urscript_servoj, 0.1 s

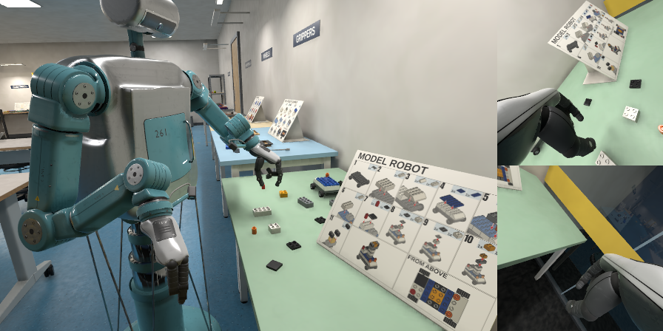R joints -9 13 0 137 -16 -97 45, 345 -328 102, 0 0 -100, 71 -70 0, 15, tips 15 26 124, 15 68 125, 7 44 74. L joints 25 43 -48 139 9 -100 68, 379 193 138, 0 1 -100, -99 -16 0, 22, tips 15 -21 124, 16 -73 125, 6 -44 74. Torso joints 330. Base. Camera 629 -700 458, -33 91 -27, 94 33 -4
servoj([-0.1576, 0.2185, -0.0025, 2.3959, -0.2787, -1.6843, 0.7877]) # right
rq_move(216) # right
set_thumb([0.015, 0.026, 0.124]) # right
set_index([0.015, 0.068, 0.125]) # right
set_middle([0.007, 0.044, 0.074]) # right
servoj([0.4436, 0.7471, -0.8336, 2.4219, 0.1610, -1.7383, 1.1781]) # left
rq_move(195) # left
set_thumb([0.015, -0.021, 0.124]) # left
set_index([0.016, -0.073, 0.125]) # left
set_middle([0.006, -0.044, 0.074]) # left
set_torso([0.330])
set_base([0.000, 0.000, 0.0000])

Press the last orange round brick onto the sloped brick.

servoj([-0.1588, 0.2184, -0.0019, 2.3954, -0.2779, -1.6824, 0.7882]) # right
rq_move(217) # right
servoj([0.4471, 0.6864, -0.9353, 2.3796, 0.1031, -1.6644, 1.1231]) # left
rq_move(210) # left
set_thumb([0.015, -0.026, 0.123]) # left
set_index([0.016, -0.067, 0.124]) # left
set_middle([0.006, -0.044, 0.073]) # left
set_base([0.000, 0.000, 0.0003])
